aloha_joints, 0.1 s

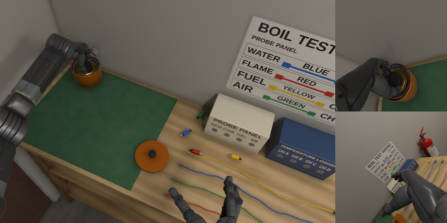R joints 42 3 -41 137 0 -90 113, 414 59 358, 43 89 -18, 90 -44 -3, 96, tips 15 -12 123, 21 106 124, 4 106 125, -13 107 122, -28 104 102. L joints 43 60 -12 47 38 -60 21, 479 749 76, 4 1 -100, -65 -76 -3, 42, tips 22 -17 124, 24 -75 125, 6 -73 125, -10 -43 56, -22 -42 51. Torso joints 329. Base. Camera 218 -16 887, 40 40 -82, 78 -62 7
[0.749, 1.040, -0.202, 0.815, 0.665, -1.045, 0.368, 0.44, 0.022, -0.017, 0.124, 0.024, -0.075, 0.125, 0.006, -0.073, 0.125, -0.010, -0.043, 0.056, -0.022, -0.042, 0.051, 0.736, 0.055, -0.714, 2.399, -0.003, -1.568, 1.974, 1.00, 0.015, -0.012, 0.123, 0.021, 0.106, 0.124, 0.004, 0.106, 0.125, -0.013, 0.107, 0.122, -0.028, 0.104, 0.102, 0.329, 0.000, 0.000, 0.000]

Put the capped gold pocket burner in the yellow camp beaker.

[0.749, 1.040, -0.202, 0.815, 0.665, -1.046, 0.368, 0.45, 0.022, -0.016, 0.124, 0.024, -0.077, 0.125, 0.006, -0.074, 0.125, -0.010, -0.043, 0.056, -0.022, -0.042, 0.051, 0.736, 0.055, -0.714, 2.400, -0.002, -1.568, 1.974, 1.00, 0.015, -0.012, 0.123, 0.021, 0.106, 0.124, 0.004, 0.106, 0.125, -0.013, 0.107, 0.122, -0.028, 0.104, 0.102, 0.329, 0.000, 0.000, 0.000]
